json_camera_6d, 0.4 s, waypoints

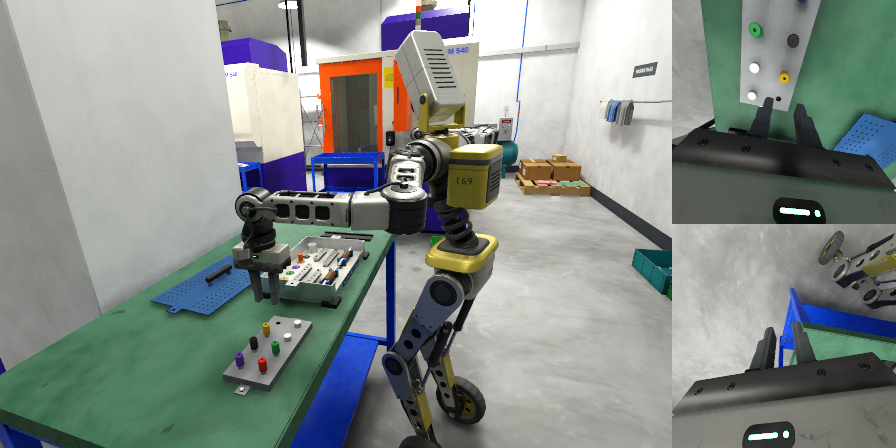R 365 -193 1568, 5 95 31, 9 31 -95, 24. L -150 159 753, 5 94 33, -94 -6 32, 30. Base. Camera 478, -5 -95 -32
{"right": {"position": [0.365, -0.193, 1.568], "rotation": [0.995, -0.075, 0.067, 0.088, 0.308, -0.947], "gripper": 0.024}, "left": {"position": [-0.150, 0.159, 0.753], "rotation": [-0.325, 0.323, -0.888, -0.944, -0.061, 0.324], "gripper": 0.030}, "base": [0.000, 0.000, 0.000]}

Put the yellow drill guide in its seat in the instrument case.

{"right": {"position": [0.365, -0.194, 1.569], "rotation": [0.995, -0.078, 0.058, 0.079, 0.309, -0.948], "gripper": 0.024}, "left": {"position": [-0.153, 0.194, 0.735], "rotation": [-0.327, 0.316, -0.891, -0.944, -0.065, 0.323], "gripper": 0.029}, "base": [0.000, 0.000, 0.000]}
